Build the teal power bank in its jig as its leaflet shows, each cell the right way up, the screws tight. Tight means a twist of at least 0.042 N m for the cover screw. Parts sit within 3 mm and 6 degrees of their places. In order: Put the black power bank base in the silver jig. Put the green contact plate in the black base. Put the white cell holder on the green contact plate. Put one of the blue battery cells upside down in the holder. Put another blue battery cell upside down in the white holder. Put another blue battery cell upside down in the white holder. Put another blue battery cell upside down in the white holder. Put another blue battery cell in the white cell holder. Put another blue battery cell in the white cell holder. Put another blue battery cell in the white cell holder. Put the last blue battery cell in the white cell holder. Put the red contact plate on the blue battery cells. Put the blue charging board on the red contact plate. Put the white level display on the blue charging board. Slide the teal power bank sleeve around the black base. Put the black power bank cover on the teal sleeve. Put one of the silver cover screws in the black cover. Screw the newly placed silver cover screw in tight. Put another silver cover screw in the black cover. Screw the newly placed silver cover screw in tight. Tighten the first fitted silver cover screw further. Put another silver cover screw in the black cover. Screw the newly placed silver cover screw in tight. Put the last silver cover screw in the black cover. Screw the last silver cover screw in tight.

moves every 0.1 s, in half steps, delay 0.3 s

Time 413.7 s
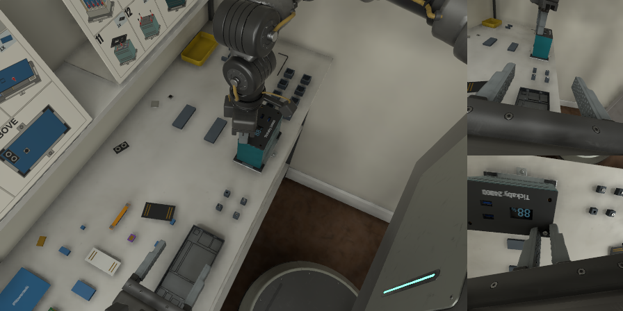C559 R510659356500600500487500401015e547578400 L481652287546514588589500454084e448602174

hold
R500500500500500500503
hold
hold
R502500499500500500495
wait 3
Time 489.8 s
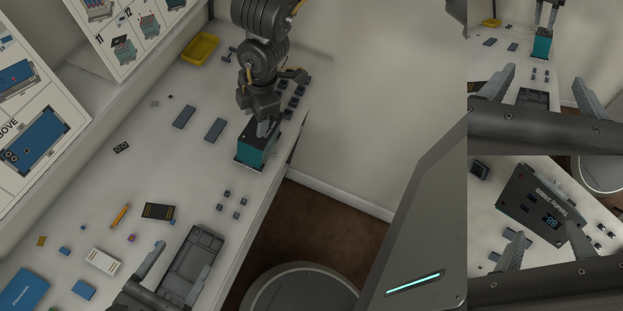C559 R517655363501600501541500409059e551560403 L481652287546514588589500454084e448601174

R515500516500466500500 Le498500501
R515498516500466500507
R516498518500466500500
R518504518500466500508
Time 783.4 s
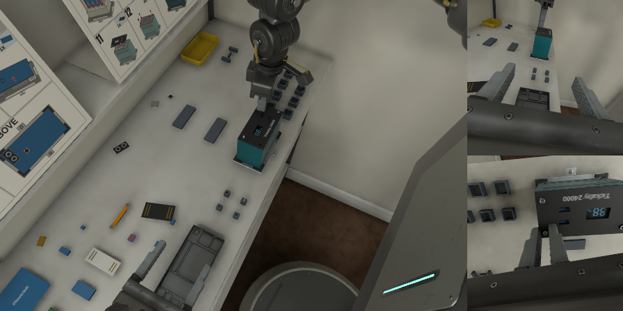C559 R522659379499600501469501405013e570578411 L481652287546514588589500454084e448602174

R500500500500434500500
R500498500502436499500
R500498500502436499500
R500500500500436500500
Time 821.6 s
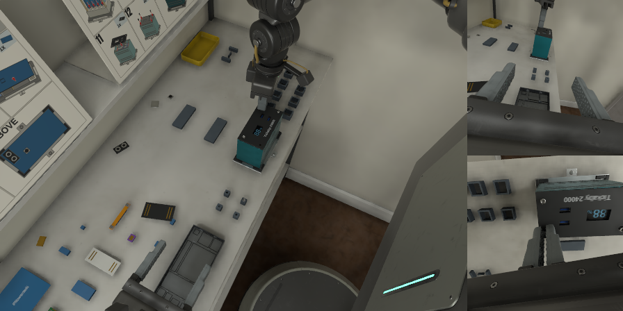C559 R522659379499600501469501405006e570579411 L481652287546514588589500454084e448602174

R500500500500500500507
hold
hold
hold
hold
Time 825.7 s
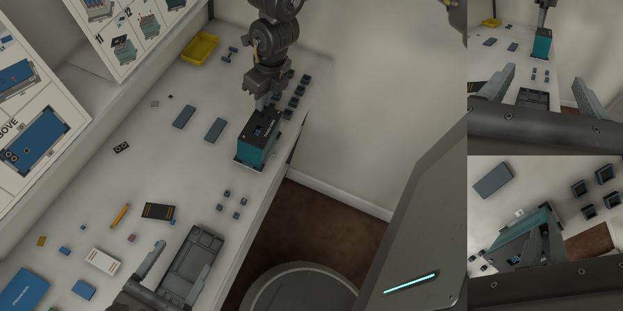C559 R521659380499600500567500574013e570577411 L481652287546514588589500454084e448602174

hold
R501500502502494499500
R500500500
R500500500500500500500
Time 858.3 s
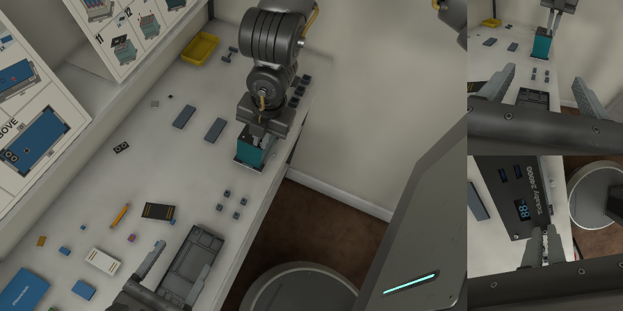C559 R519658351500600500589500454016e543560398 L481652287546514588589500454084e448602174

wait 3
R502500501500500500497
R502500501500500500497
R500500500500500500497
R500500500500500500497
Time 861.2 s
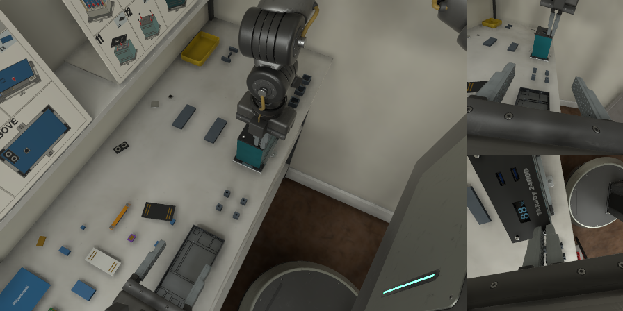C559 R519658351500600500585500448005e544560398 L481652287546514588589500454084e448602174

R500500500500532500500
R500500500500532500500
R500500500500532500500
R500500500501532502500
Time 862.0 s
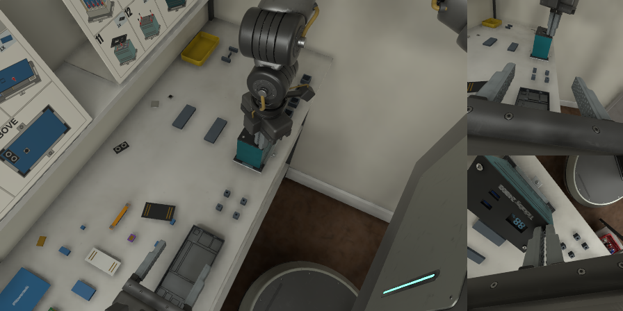C559 R519658351500600500553500415005e544562398 L481652287546514588589500454084e448602174

R500500500500532500500
R500500500500532500500
R500500500500532500500
R500500500500530500500
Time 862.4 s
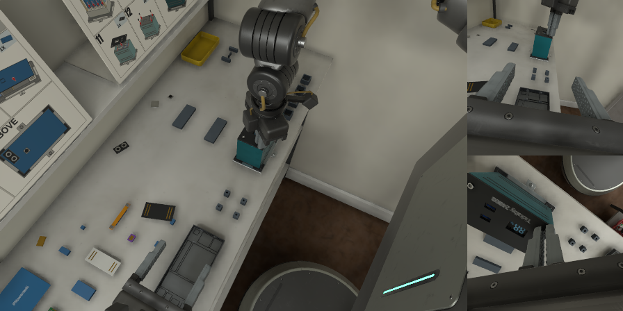C559 R519658351500600500532500405005e544562399 L481652287546514588589500454084e448602174

R500500500500528500500
hold
hold
R500500500500500500514
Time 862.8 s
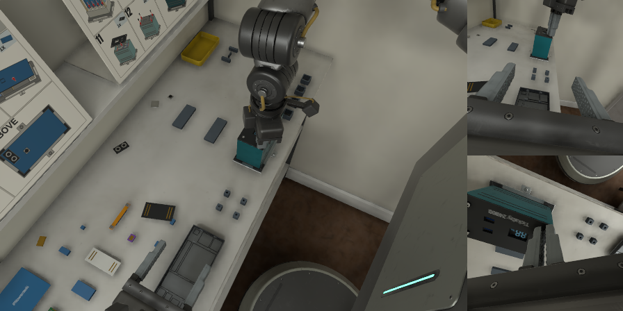C559 R519658351500600500510500400005e544563399 L481652287546514588589500454084e448602174

R500500500500500500507
hold
hold
hold
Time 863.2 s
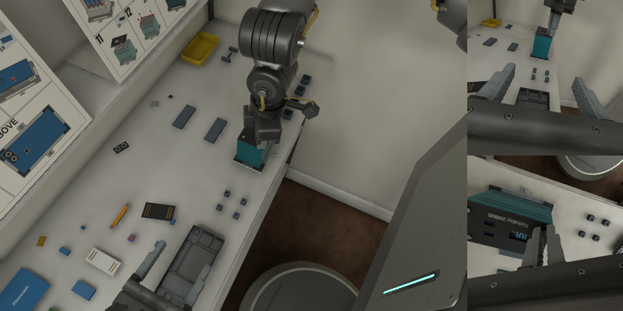C559 R519658351500600500505500400015e544563399 L481652287546514588589500454084e448602174

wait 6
R500500500500492500500
R500500500500470500500
R500500500500448500500
R500500500500438500500
R500500500500436500500
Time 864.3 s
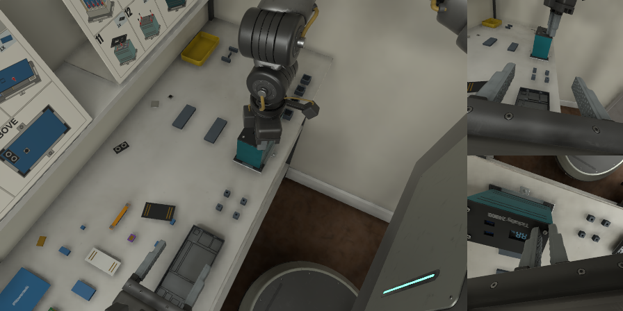C559 R519658351500600500507500400012e544563399 L481652287546514588589500454084e448602174

R500500500500436500500
R502500499500436500500
R502500499500436500500
R500500500500436500500
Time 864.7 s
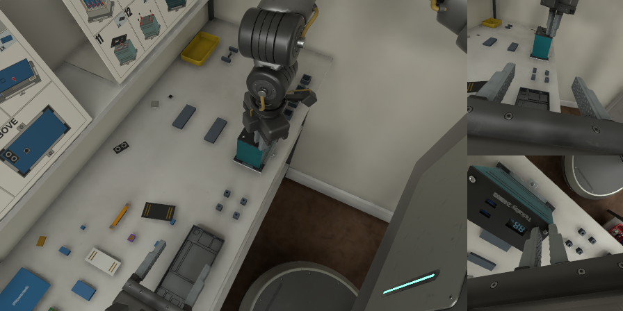C559 R519658351500600500547500412012e544563399 L481652287546514588589500454084e448602174

R500498500500436500500
R500498500500436500500
R501500502500436500500
R501500502500436500500
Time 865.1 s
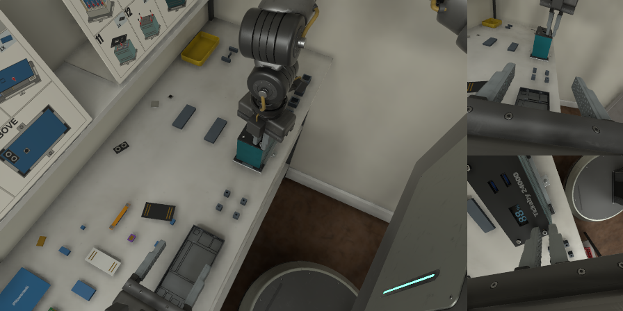C559 R519658351500600500582500442012e544563399 L481652287546514588589500454084e448602174

R500500500500438500500
R499500498500438500500
R499500498500436500500
R500500500500436500500
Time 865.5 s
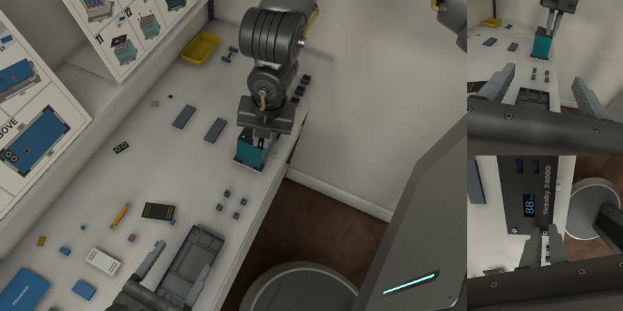C559 R519658351500600500599500485012e545563399 L481652287546514588589500454084e448602174

R500500500500436500500
R500500500500436500500
R500500500500434500500
R500500500500436500500
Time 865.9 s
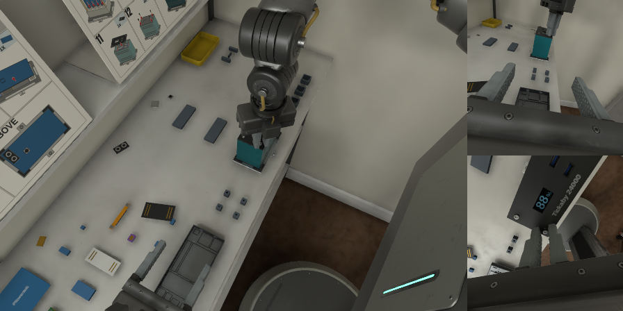C559 R519658351500600500595500531012e545563399 L481652287546514588589500454084e448602174

R500500500500436500500
R501500502500436500500
R502500501500438500500
R502500499500438500500
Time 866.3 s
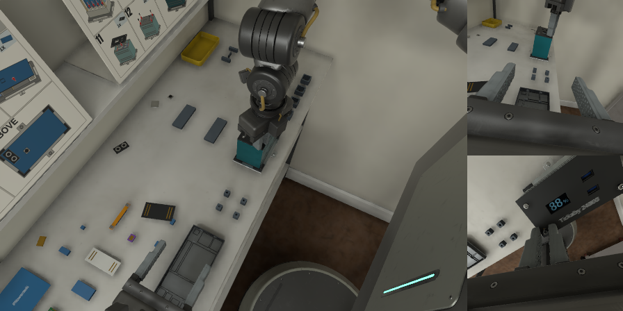C559 R519658351500600500571500571012e545563399 L481652287546514588589500454084e448602174

R500498500500436500500
R498498501500436500500
R500500500500444500500
R500500500498468501500
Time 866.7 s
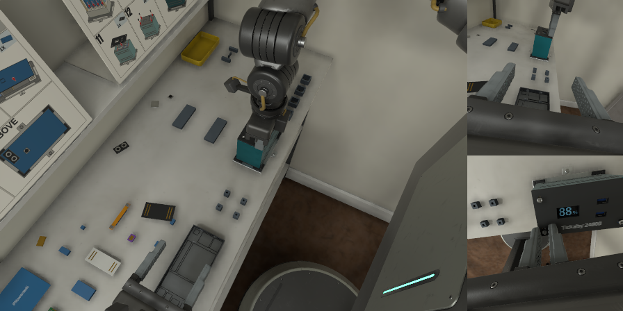C559 R519658351500600500532500595012e545563399 L481652287546514588589500454084e448602174

hold
R500500500500498500500
hold
hold
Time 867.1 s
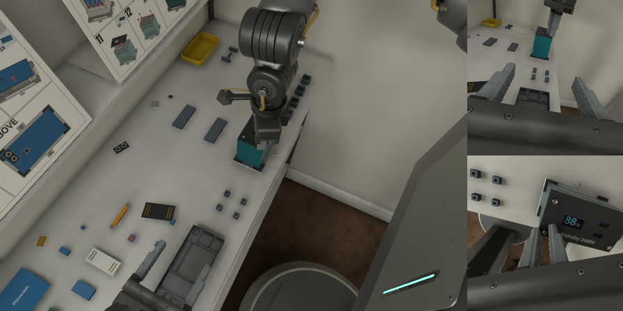C559 R519658351500600500495500600012e545563399 L481652287546514588589500454084e448602174

hold
hold
R502500499500500500497
R502500499500500500497
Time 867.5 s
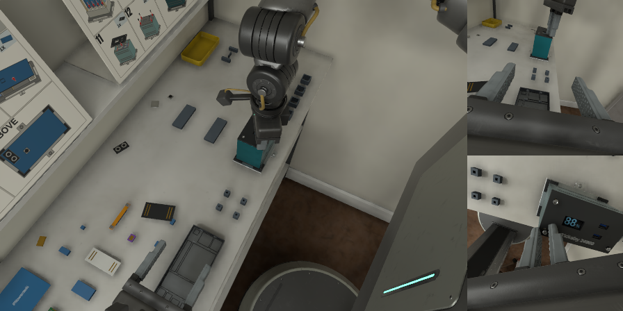C559 R519658351500600500494500600012e545563399 L481652287546514588589500454084e448602174

R499500498500500500505
R500500500500502500505
R500500500500500500505
R500500500500500500505
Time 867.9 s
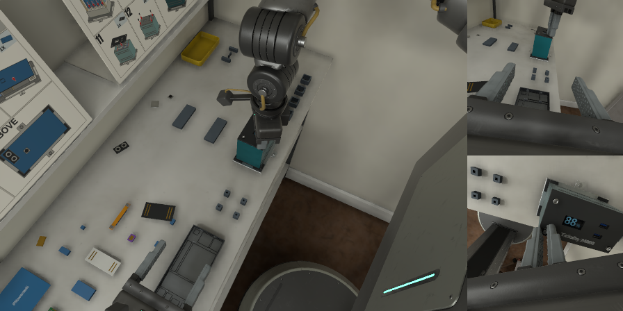C559 R519658351500600500494500600007e545563399 L481652287546514588589500454084e448602174

hold
hold
hold
hold
hold
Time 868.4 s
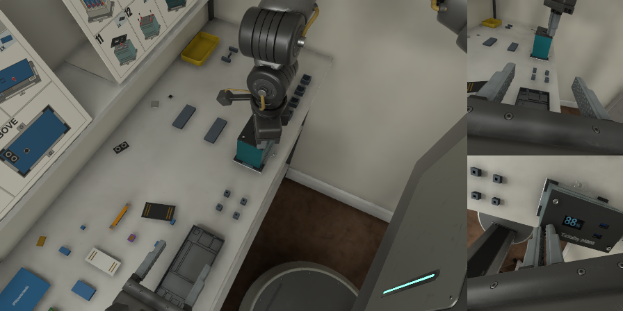C559 R519658351500600500495500600006e545563399 L481652287546514588589500454084e448602174

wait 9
R500500500500510500500
R500500500500540500500
R500500500500568500500
R500500500501580502500
R500500500501582502500
R500500500500582500500
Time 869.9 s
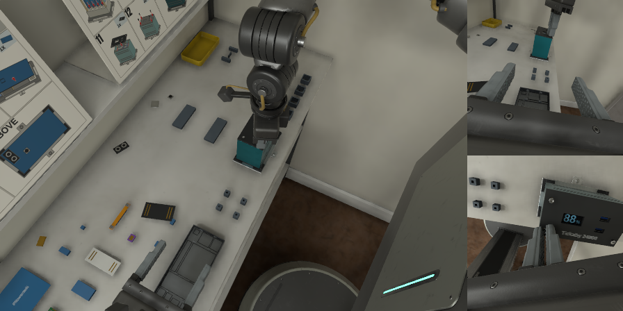C559 R519658351500600500513500599006e545564399 L481652287546514588589500454084e448602174

R500500500500582500500
R500500500500582500500
R500500500500582500500
R500500500500582500500
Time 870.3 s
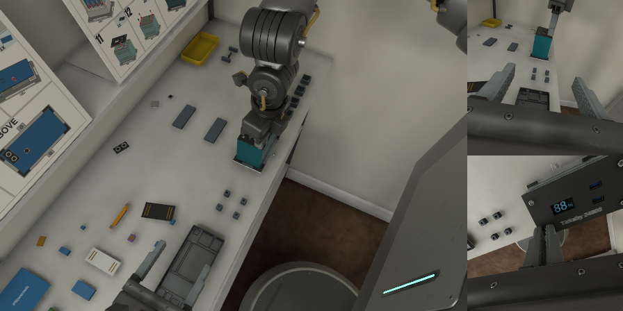C559 R519658351500600500567500575006e545565399 L481652287546514588589500454084e448602174

R500500500500582500500
R500500500500584500500
R500500500500582500500
R500500500500582500500
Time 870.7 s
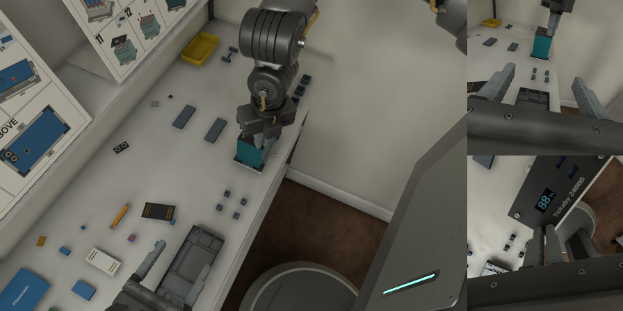C559 R519658351500600501597500524006e545567400 L481652287546514588589500454084e448602174

R500500500500582500500
R500500500500582500500
R500500500500582500500
R500500500500582500500
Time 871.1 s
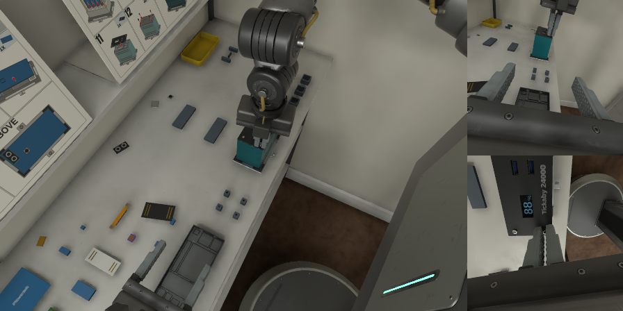C559 R519658351500600501594500465006e546568400 L481652287546514588589500454084e448602174

R500500500500582500500
R500500500500582500500
R500500500500584500500
R500500500501572502500
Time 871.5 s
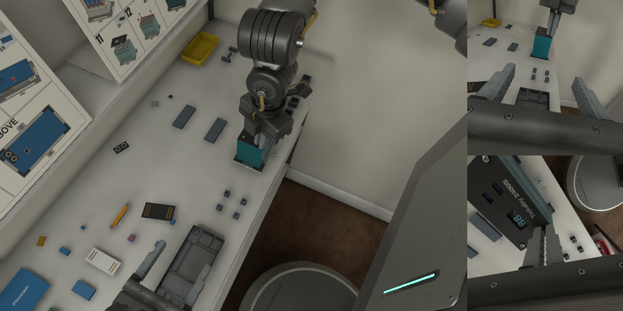C559 R519658351500600501558500419006e546570400 L481652287546514588589500454084e448602174

R500500500501544502500
hold
hold
R500500500500500500514
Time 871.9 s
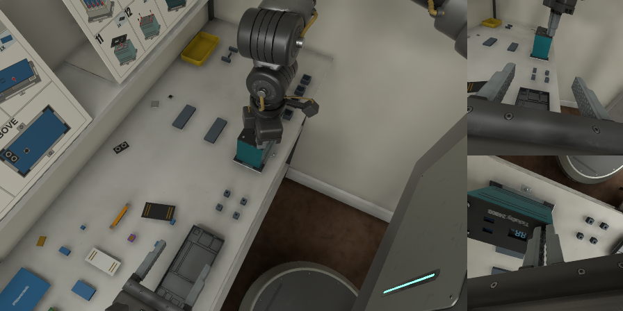C559 R519658351500600501508501400006e546571400 L481652287546514588589500454084e448602174

R500500500500500500507
hold
hold
hold
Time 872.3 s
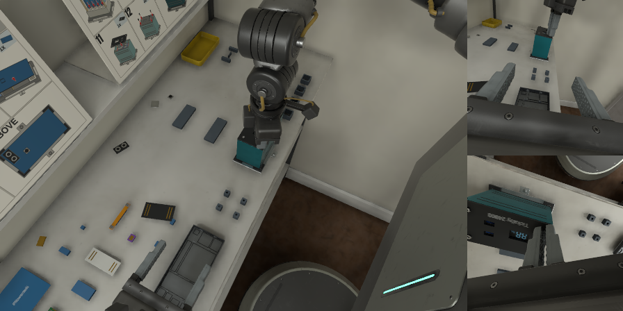C559 R519658351500600501505501400009e546571400 L481652287546514588589500454084e448602174

hold
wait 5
R500500500500492500500
R500500500500470500500
R500500500500448500500
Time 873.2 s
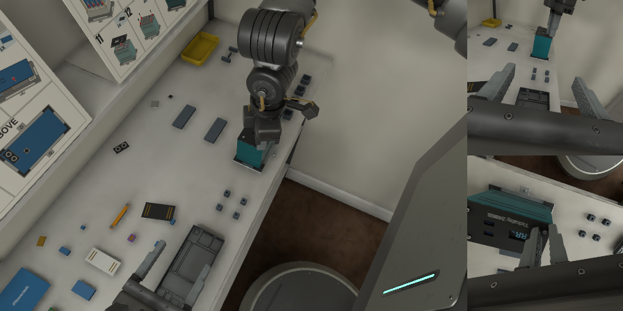C559 R519658351500600501505501400013e546571400 L481652287546514588589500454084e448602174

R502500499500436500500
R502500499500434500500
R500500500500436500500
R500500500500438500500
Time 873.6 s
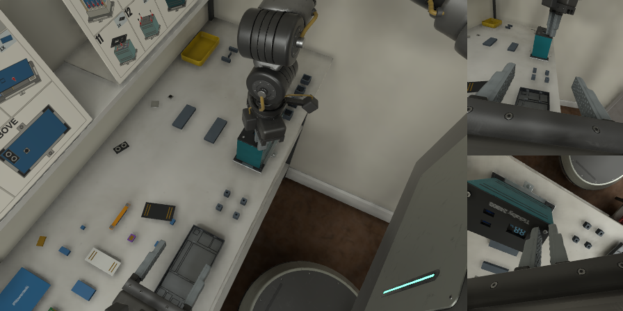C559 R519658351500600501530501405013e546571400 L481652287546514588589500454084e448602174

R501500502500436500500
R501500502500436500500
R500498500500436500500
R500498500500436500500
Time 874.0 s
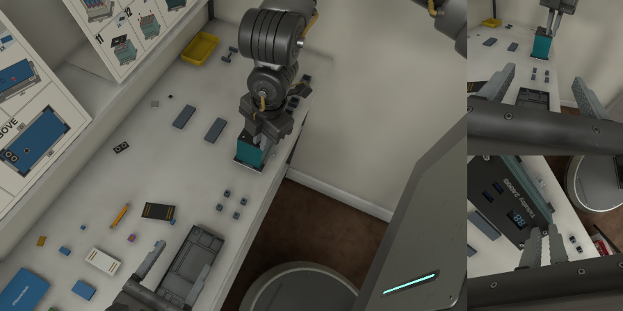C559 R519658351500600500570500428013e546571400 L481652287546514588589500454084e448602174

R500500500500436500500
R500500500500436500500
R499500498500436500500
R499500498500436500500
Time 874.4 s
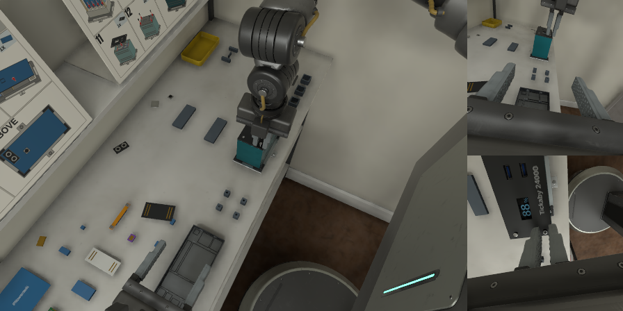C559 R519658351500600500595500468013e547571400 L481652287546514588589500454084e448602174

R500500500500436500500
R500500500500438500500
R502500499500438500500
R502500499500436500500
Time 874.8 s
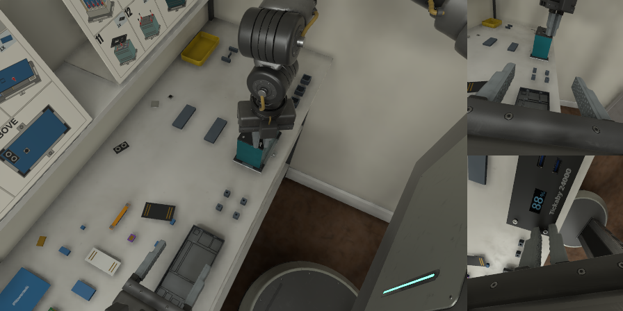C559 R519658351500600500599500514013e547571400 L481652287546514588589500454084e448602174

R501500502500434500500
R501500502500436500500
R500500500500436500500
R500500500500436500500
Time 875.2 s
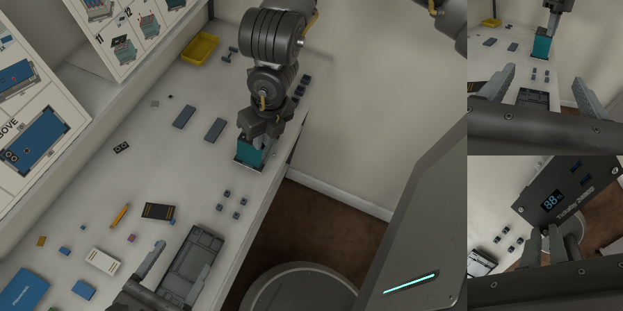C559 R519658351500600500582500557013e547571400 L481652287546514588589500454084e448602174

R500500500500436500500
R500500500500436500500
R500498500500436500500
R500498500500436500500
